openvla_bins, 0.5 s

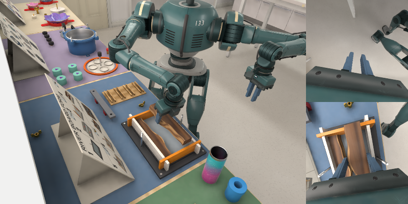R 47 66 920, -19 59 78, 84 -32 44, 56. L 417 -24 933, -5 76 64, -38 -61 69, 22. Base. Camera 733, 5 -76 -65

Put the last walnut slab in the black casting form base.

128 147 142 125 132 129 106 128 128 128 128 128 128 52 128 128 128
